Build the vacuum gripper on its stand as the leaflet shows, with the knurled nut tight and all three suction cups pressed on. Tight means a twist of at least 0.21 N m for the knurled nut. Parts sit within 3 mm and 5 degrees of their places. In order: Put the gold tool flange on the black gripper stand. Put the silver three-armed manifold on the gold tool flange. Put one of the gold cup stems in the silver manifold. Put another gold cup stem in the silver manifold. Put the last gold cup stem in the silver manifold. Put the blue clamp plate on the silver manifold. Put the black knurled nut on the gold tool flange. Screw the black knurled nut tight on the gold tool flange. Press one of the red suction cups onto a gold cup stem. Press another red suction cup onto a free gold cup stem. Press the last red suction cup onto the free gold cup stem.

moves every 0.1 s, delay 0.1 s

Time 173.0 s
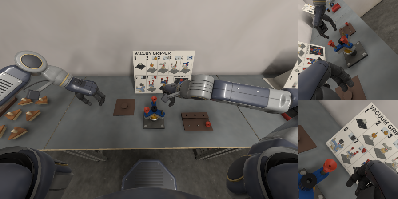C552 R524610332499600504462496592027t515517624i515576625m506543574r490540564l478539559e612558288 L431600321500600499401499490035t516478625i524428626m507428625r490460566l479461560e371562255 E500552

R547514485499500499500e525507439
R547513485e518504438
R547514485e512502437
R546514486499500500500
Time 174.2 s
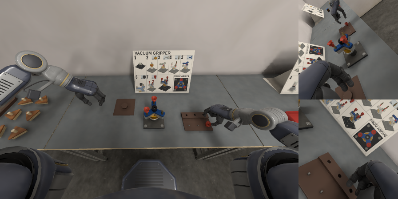C552 R582630316499600501462499593027t515517624i515576625m506543574r490540566l478539560e621563221 L431600322499600499401499490035t516478625i524428626m507428625r490460566l479461560e371562256 E500552

R506508498e501497501
hold
hold
hold
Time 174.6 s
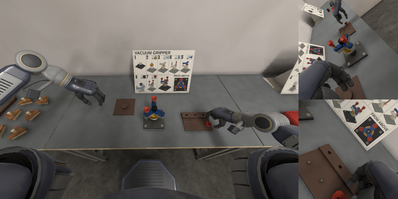C552 R586633315500600501461499592027t515517624i515576625m506543574r490540566l478539560e621561220 L431598322499600499401499490035t516478625i524428626m507428625r490460566l479461560e371562256 E500552

hold
hold
R499499499
R498499499
hold
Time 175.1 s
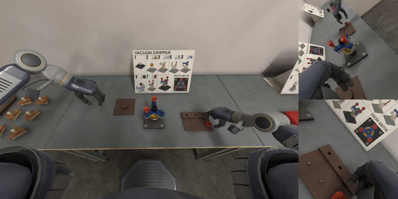C552 R585633315500600501461499592027t515517624i515576625m506543574r490540566l478539560e621561220 L431598322499600499401499490035t516478625i524428626m507428625r490460566l479461560e371562256 E500552

hold
hold
R501505500e502499503
R502511500e502497507
R501515500e503494510
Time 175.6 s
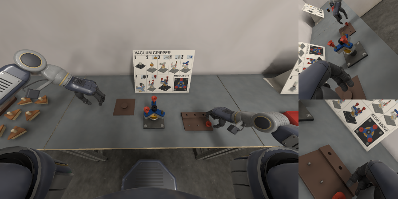C552 R586634315500600501461499592027t515517624i515576625m506543574r490540566l478539560e621561221 L431598322499600499401499490035t516478625i524428626m507428625r490460566l479461560e371562256 E500552

R501515500e503493511
R501512499e503492509
R501508499e502495506
R500505499e501499504
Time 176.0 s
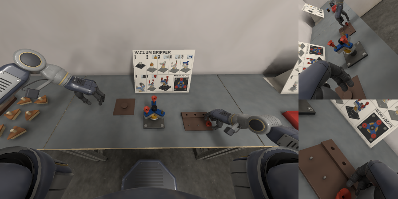C552 R586641315500600501461499592027t515517624i515576625m506543574r490540566l478539560e623558225 L431599322499600499401499490035t516478625i524428626m507428625r490460566l479461560e371562256 E500552

Re500501502
hold
hold
hold
